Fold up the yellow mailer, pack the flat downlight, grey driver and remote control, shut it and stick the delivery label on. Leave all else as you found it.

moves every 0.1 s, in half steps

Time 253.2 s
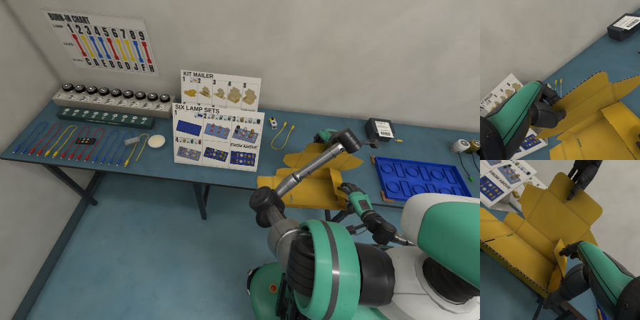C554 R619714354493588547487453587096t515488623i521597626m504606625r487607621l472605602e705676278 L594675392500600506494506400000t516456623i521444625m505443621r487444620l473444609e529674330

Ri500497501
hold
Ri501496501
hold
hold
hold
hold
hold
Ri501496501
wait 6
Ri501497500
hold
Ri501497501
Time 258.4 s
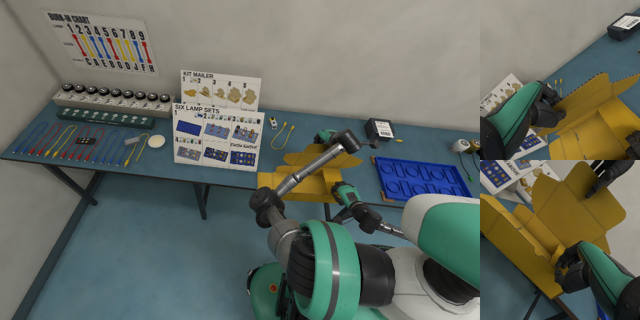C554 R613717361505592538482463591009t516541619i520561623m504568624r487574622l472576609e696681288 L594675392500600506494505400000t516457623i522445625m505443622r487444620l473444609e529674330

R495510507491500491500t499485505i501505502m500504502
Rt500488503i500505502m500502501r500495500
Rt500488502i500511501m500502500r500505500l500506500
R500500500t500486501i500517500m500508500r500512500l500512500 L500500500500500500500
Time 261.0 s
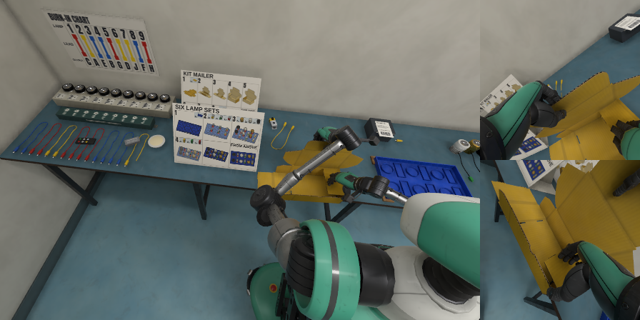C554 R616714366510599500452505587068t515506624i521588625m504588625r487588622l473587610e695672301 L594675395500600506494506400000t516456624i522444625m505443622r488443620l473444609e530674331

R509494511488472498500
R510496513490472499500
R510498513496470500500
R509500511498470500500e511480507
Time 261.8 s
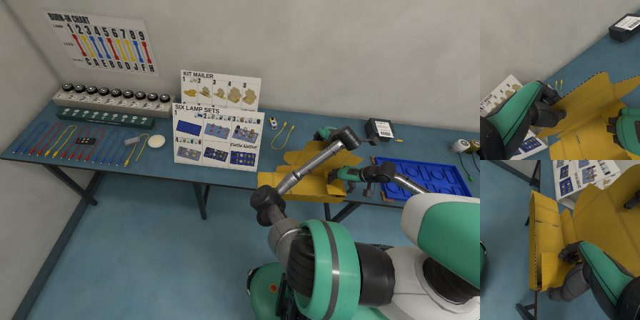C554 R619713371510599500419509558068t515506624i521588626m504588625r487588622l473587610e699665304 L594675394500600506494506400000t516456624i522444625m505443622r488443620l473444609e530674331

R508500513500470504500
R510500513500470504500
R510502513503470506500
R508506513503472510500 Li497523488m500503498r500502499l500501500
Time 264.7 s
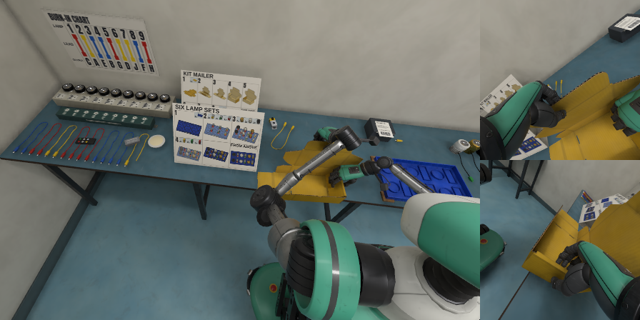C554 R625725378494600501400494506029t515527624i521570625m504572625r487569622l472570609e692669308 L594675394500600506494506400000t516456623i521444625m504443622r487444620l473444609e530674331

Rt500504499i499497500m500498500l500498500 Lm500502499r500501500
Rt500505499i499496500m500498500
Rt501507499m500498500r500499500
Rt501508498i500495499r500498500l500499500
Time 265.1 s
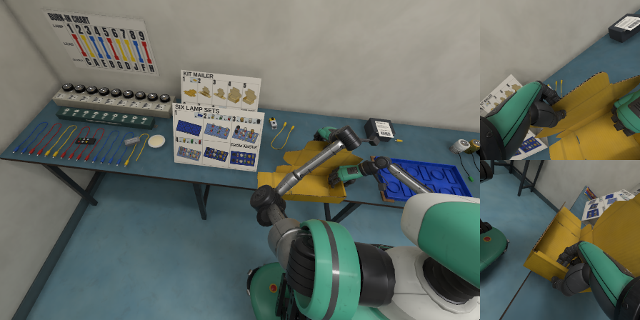C554 R625726378497600500400497506026t515528623i521568625m504570625r487569622l472568609e691668308 L594675394500600506494506400000t515456623i521444625m504443622r487443621l473444609e530674331

Rt501509498i500494499m500497500l500498500
R498502500t501506499i500496499m500498500
Rt501503500i500498500m500499500
Rt501502500i500499500m500501500r500499500
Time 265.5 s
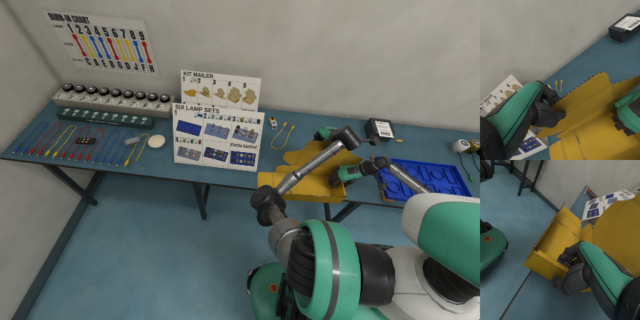C554 R625726378497600500400497506023t515530623i521566625m504568625r487567622l472566609e691668308 L594675394500600506494506400000t515456623i521444625m504443622r487443621l473444609e530674331

R498502500t501503500
R500506500500498498500t501513496i500494498m500498499r500498499
R502510500500496496500t501517495i500492498m500496499r500497499
R504514500500496496500t501517495i500491498m500495499l500498500
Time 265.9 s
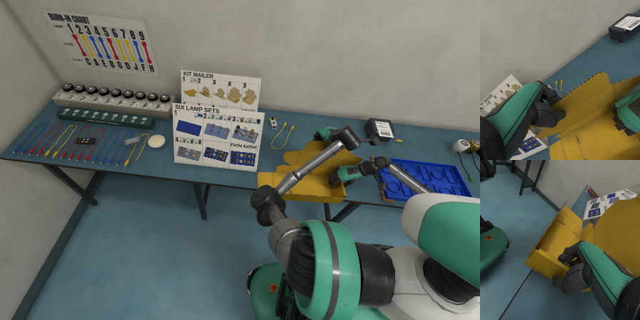C554 R625727378499600500400499505019t515532623i521565624m504567624r487566621l472566609e691668309 L594675394500600506494506400000t515456623i521444625m504443622r487443621l473444609e530674331

R504514500t501515495i500491498
R504514500500498498500t501516495i500490497m500496499
Rt501517494i499489497
Rt501518494i499488497m500495499r500498500
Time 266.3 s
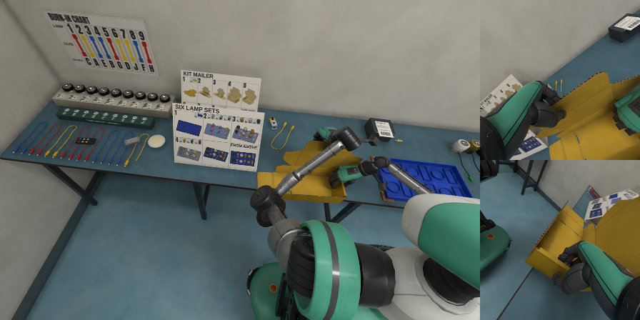C554 R626727378499600500400499504017t516534623i521565625m504566624r487565621l472564609e691668309 L594675394500600506494506400000t515456623i521444625m504443622r487443621l473444609e530674331

hold
Rt502520493i500487497r500497499
hold
Rt502522492i500486496m500494498
hold
Rt502523491i499485495
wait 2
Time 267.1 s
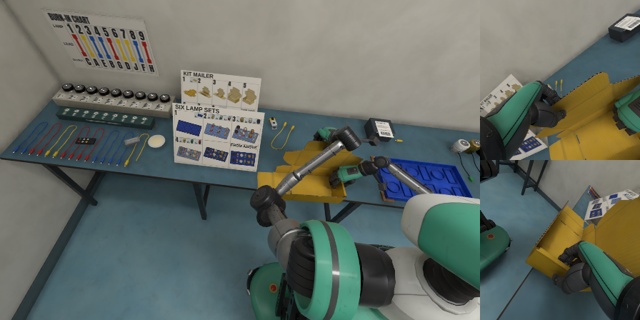C554 R626727378499600500400499504016t516534623i521565625m504565624r487565621l472564609e691668309 L594675394500600506494506400000t515456623i521444625m504443622r487443621l473444609e530674331

R504512500
Rt503527488i500483494m501493497r501497499e502496502
R506508501t503529487i500481494m501491497l500499500
R506506501t503530486i499480493l500498500
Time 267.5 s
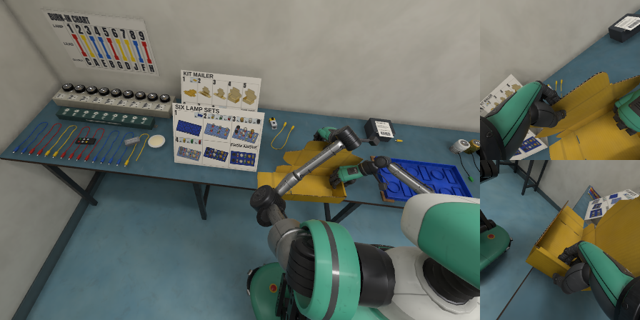C554 R626727378499600500400499504014t516536622i522564625m505565624r488564621l472564609e691667309 L594675394500600506494506400000t515456623i521444625m504443622r487443621l473444609e530674331

Rt503530486i499480493m500490497
Rt503530485i499479492r500497499l500498500
Rt503530485m500491497r500497500
Rt503527486i498481493m500492498l500498500
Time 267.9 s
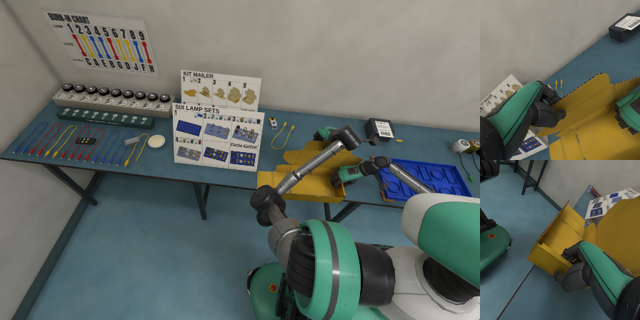C554 R627728378500600500400500504004t516541621i522559624m504560623r488561620l472562609e691667309 L594675394500600506494506400000t515456623i521445625m504443622r487443621l472444609e530674331

Rt503529485i498480492m500492497r500498500
Rt503530483i499479491m500491496r500497500l501498500
Rt504532482i501478490m501490496l501498500
Lm500501500l500502499
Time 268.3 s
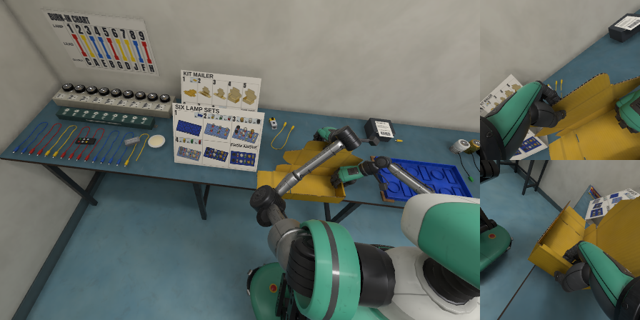C554 R627727378500600500400500504003t514541621i517559624m504559623r488560621l473559609e691667309 L594675394500600506494506400000t515456624i521445625m504443622r487443621l472444609e530674331

Rt505533482i502477490r500496499
hold
hold
R500510498i496479490l499499500
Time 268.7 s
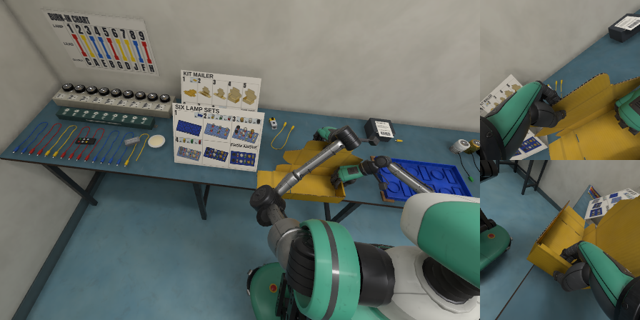C554 R627727379500600500400500504003t517540622i525558625m505559624r488559621l473559609e691667309 L594675395500600505494505400000t515457624i521445625m504443622r487443621l472445609e530674331

R500514498
R500518496
Rt501535480i489482492m500492497l501500500
R501520496
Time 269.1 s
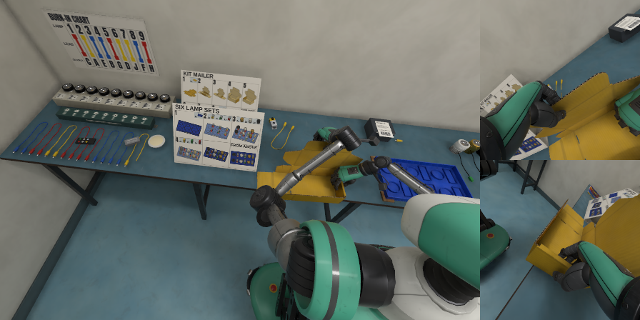C554 R627727379500600500400500504003t517540622i526558625m505558624r487559621l472559610e691667309 L594674394500600506494506400000t515456624i521445625m504443622r487443621l472445608e530674331

Ri491480490r501496499l502497499
Rt505535479i495479490l500497499
L500502504
Ri491481491m500492496
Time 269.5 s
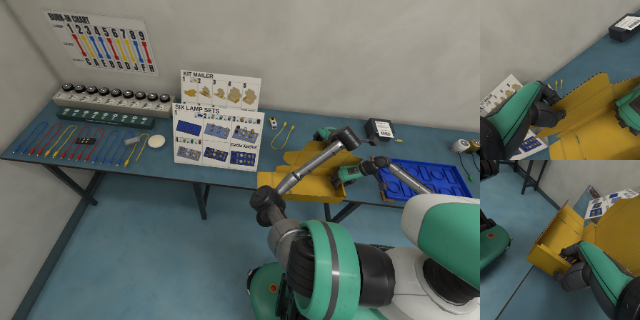C554 R627728379499600500400499504003t517540622i526558625m505558624r488558621l473558609e691667309 L594675394500600506494506400000t515456624i521445625m504443622r487443621l472445608e530674331

R500522498
R500520498
Ri503479490
hold
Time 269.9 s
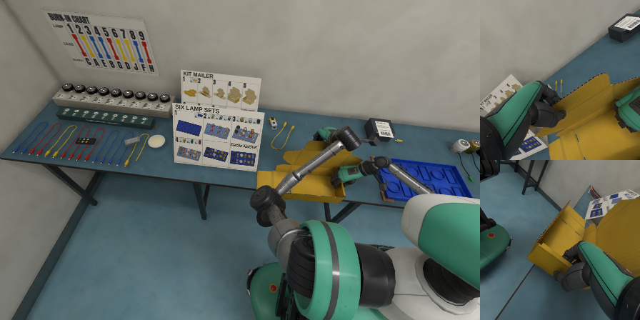C554 R627728379499600501400499503003t518541622i521559625m505559624r488559621l472558609e691667309 L594675394500600506494506400000t515457624i521445625m504443622r487443621l472445608e530674331

R500520498
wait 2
R500518496t501529485i496483493m500493498r500497499
R500514496t500522490i496487495m500496499r500498499l500499500
R500512496t499516493i496489496m499497499 Lt503475488m501502499r500501500l502501500
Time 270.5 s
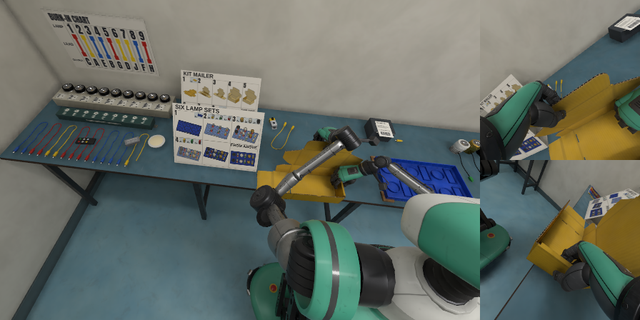C554 R627728379500600501400500503004t518540622i523559625m505559624r488559621l473558609e691667310 L594675394500600506494506400000t515457624i521445625m504443622r487443621l472445609e530674331

R500510496t499513495i498491497m499498499r500499500
Rt500511496i499492497
R500508498t500509497i500493498m500499500l500499500
Rt500508497i500494498
hold
Rt500507498i500495498 Lm499501500l500502499
hold
Rt500507498i500495499m500499500
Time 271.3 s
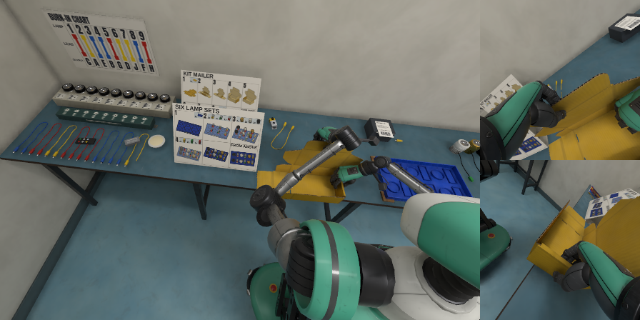C554 R626728379500600500400500504006t517539623i521559625m504559624r488559621l472558609e691667309 L594675394500600506494506400000t515457624i521445625m504443623r487443621l473445609e530674331

Rt500507498i500496499l499500500
Rr499500500
R502508498 Lm501502499
hold
Rr500499500
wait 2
Rt501511496i500493498m500498499r500498499
Rt501513495
R502508498i499492498m500497499l501499500
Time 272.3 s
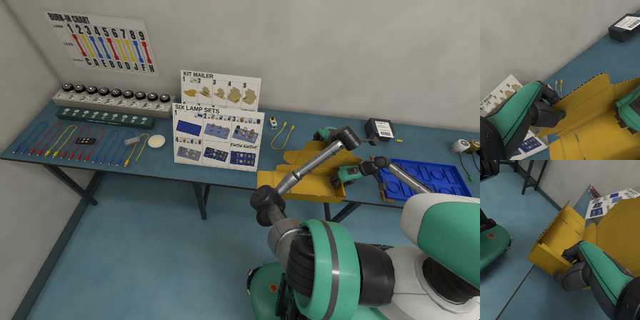C554 R626728379500600500400500504005t517539622i522559625m504559624r487559621l471558610e691667309 L594675394500600505494505400000t515457624i521445625m505443622r487443621l473445608e530674331

Rt501513495
hold
Ri500492497l500499499
Rt502513495
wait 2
Lt502487495i499512495m500501500l500501500
Lt500501500i500501500m500501500r500501500l500501500
Li500499500m500499500r500499500l500499500
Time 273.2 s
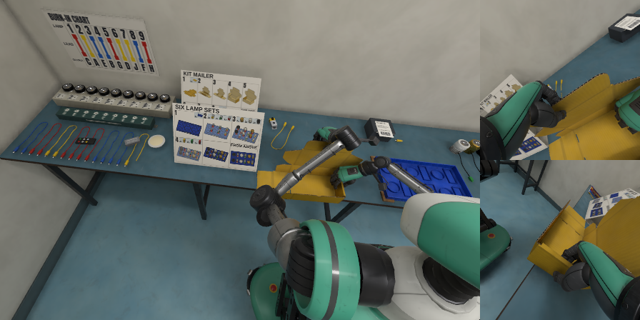C554 R626728379500600500400500504005t517539622i521559625m504559624r487559621l472558609e691667309 L594675394500600505494505400000t515458624i521444625m505443623r487443621l472445609e530674331

Lt500501500i500498500m500498500r500498500l500498500
Lt500501500i500498500m500497500r500497500l500497500
Lt500502500i500498500m500497500r500496500l500497500
Lt500511500i500492500m500491501r500492500l500492500
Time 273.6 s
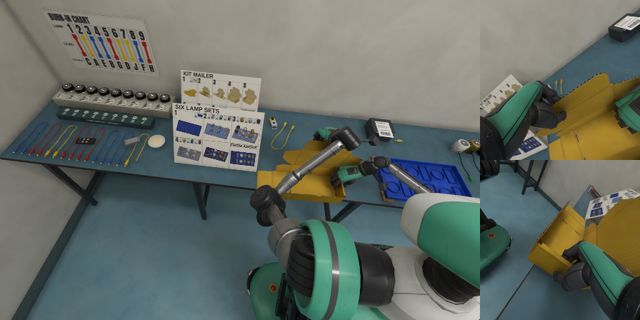C554 R626728379500600500400500504005t517539622i521559625m504559624r487559621l472558609e691667309 L594675394500600505494505400004t515460624i521441625m505440623r487440621l473442609e530674331

Lt500511500i500490500m499492502r500494500l500491500
Lt500509500i500491500l500493500
Li500497500m499499501l500496500
Rr501499500l499500500 L500480504504500500500t500502500i500502500m500502501
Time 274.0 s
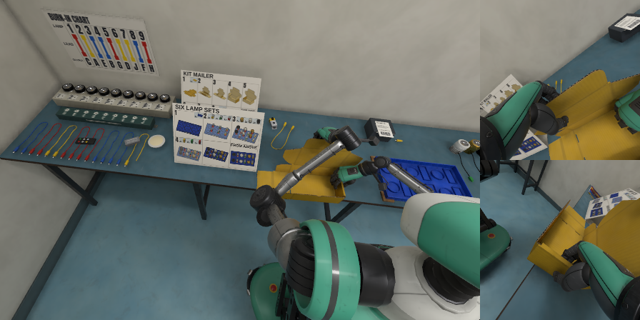C554 R626728379500600500400500504005t517539622i521559625m504559624r487559621l472558609e691667309 L594675394500600505494505400024t515471624i521431625m504432624r487434621l473432609e530674331

L501444512512500499500
L503420512516500500500
L504422501518502500500
L509444475520504499500
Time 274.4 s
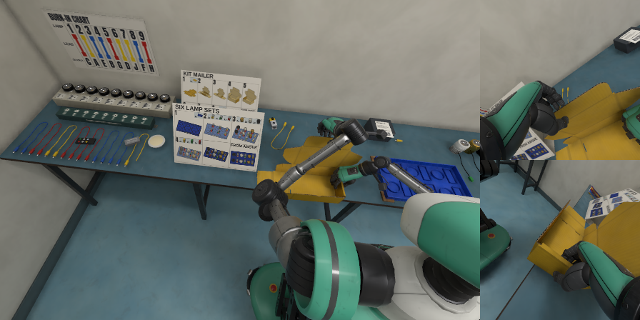C554 R627728379500600500400500504005t517539622i521559625m504559624r488559622l471558609e691667309 L595661396501599516493516401023t515472624i521434625m504434625r487434621l473432609e532669335

R500508498 L514472438522506497500
L520500419520506498500
L520518421518506498500
Ri500493498l501499500 L526538434518504498500e480530472
